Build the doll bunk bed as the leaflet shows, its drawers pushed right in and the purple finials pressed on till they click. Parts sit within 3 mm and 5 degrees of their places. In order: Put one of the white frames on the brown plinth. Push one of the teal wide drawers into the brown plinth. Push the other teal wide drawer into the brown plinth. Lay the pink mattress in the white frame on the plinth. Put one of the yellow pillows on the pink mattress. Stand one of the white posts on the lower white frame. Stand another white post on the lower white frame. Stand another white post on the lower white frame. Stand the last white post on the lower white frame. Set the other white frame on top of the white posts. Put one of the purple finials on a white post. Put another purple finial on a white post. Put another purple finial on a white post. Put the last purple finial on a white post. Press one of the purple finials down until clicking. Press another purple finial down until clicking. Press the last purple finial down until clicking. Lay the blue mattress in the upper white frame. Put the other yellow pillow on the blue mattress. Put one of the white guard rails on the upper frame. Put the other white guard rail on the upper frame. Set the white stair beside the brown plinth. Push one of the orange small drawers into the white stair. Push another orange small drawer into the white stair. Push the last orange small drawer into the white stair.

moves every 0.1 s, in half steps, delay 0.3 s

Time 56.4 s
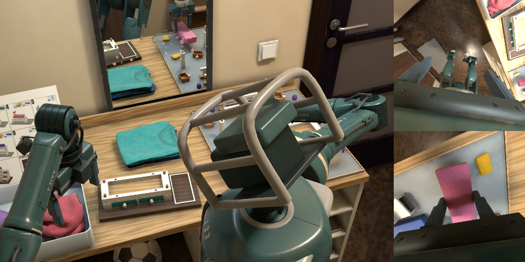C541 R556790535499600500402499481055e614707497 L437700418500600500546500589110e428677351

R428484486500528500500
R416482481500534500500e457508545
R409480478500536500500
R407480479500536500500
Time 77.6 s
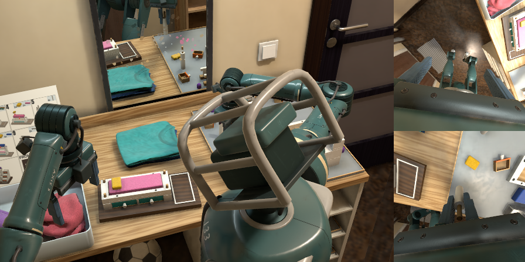C541 R522768541502600500570499571019e592707516 L437700418500600500546500589110e428678351

R403492459501502502500
R400492458e412476523
R400492458500502500500e404470518
R401492460500504500500
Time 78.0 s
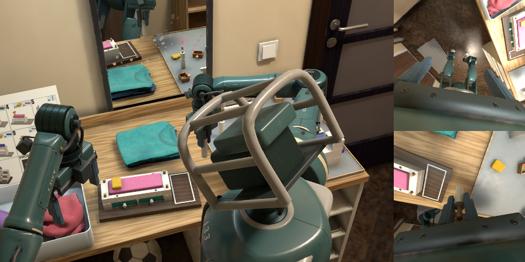C541 R503767533502600500571499570019e579704522 L437700418500600500546500589110e428678351

R402494457
R402494457
R402494457501502502500
R401494455501504502500
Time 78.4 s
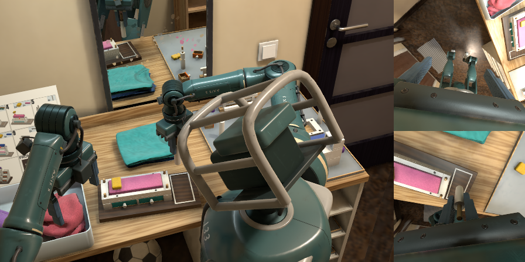C541 R479765523502600500573499568019e553698526 L437700418500600500546500589110e428678351

R399492456
R400492458500502500500
R402492457
R403494456501502502500
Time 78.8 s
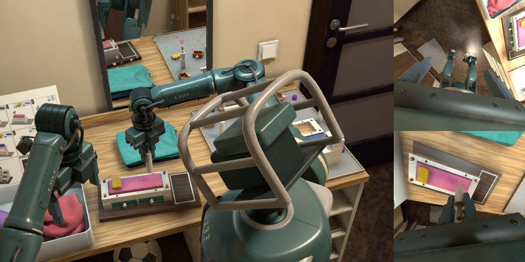C541 R460764515501600500574499567019e537696524 L437700418500600500546500589110e428678351

R407498459501504502500
R423508466
R440518476
R468528488
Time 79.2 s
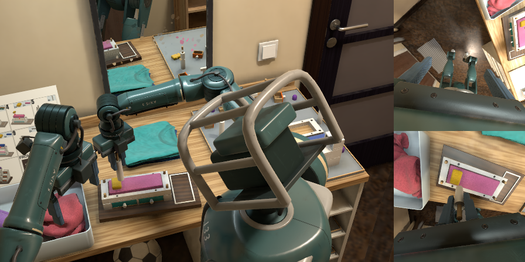C541 R436763504502600500576498565019e510697513 L437700418500600500546500589110e428678351

R489526497
R500518500
hold
hold
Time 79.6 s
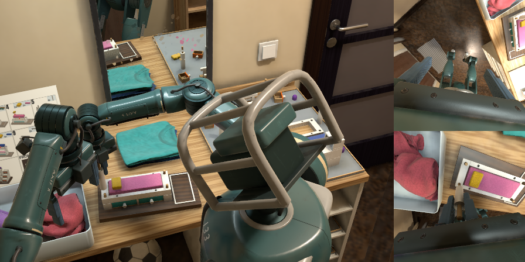C541 R428768501502600500576499565019e502700507 L437700418500600500546500589110e428678351

hold
R501508502
R501518502
R503520501
R500518500
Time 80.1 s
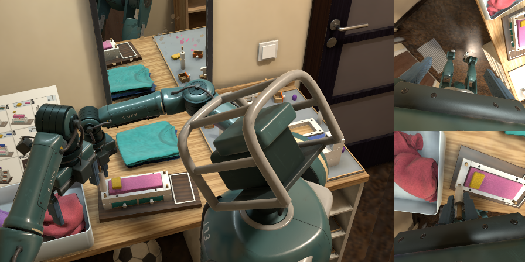C541 R428769501501600501576499565019e503701507 L437700418500600500546500589110e428678351

R500518500
R499520498
R500520500500502500500
R501514502e499498498
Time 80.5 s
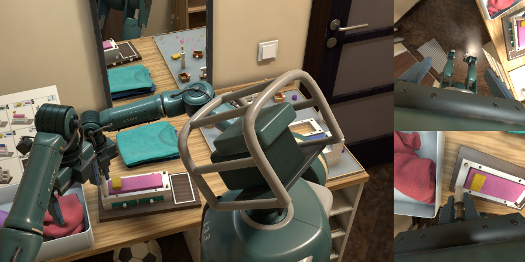C541 R429773501501600500576499565019e502703507 L437700418500600500546500589110e428678351

R501508502
hold
hold
hold
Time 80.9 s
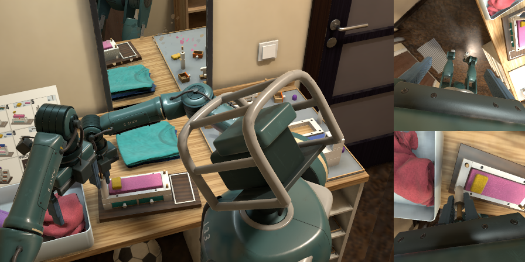C541 R429776501501600500577499564019e502703507 L437700418500600500546500589110e428678351

R500502500500500500517
hold
hold
hold
R500488500
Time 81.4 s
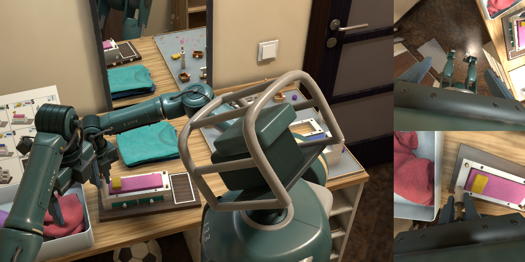C541 R429776501501600500577499564028e502703507 L437700418500600500546500589110e428678351

R500466500
R500448500
R500442500
R500442500
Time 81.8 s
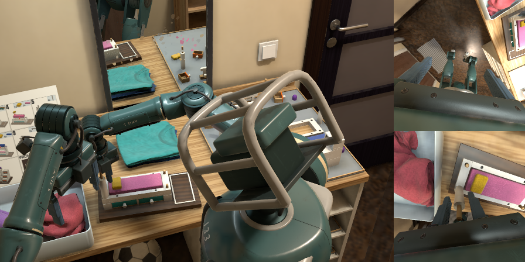C541 R429775501501600500577499564036e502703507 L437700418500600500546500589110e428678351

R502438503
R516438516500498500500
R541444536
R563466554500498500500
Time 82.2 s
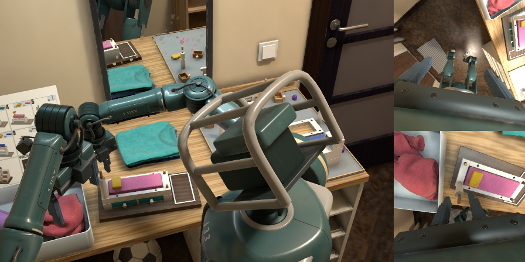C541 R429764501501600500577499564036e503697508 L437700418500600500546500589110e428678351

R575490567500496500500
R580506572499496498500
R583512572499496498500
R583514572
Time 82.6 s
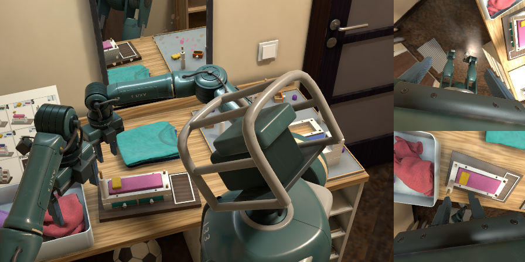C541 R438752510500600500576499566036e516692516 L437700418500600500546500589110e428678351

R582514571500498500500
R582514571500496500500
R582514571e573504516
R582514571501496497500
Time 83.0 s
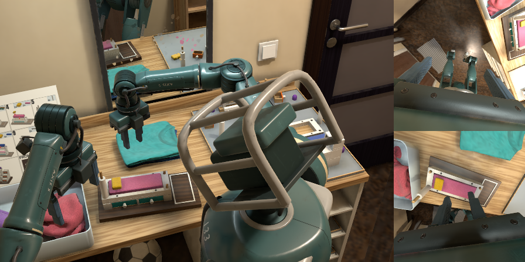C541 R454754523501600500574499567036e530694522 L437700418501600500546500589110e428678351

R581512569
R582514571500498500500
R582514571500498500500
R583512572500496500500
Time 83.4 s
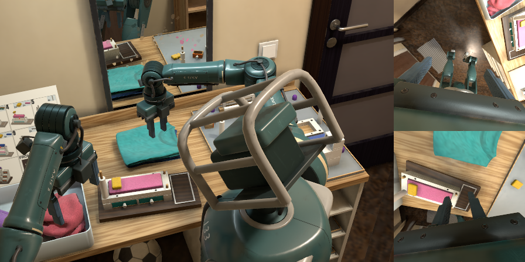C541 R474758541501600500572499570036e549696526 L437700418500600500546500589110e428678351

R582512571
R583512572500498500500
R581512573502496499500
R581512573
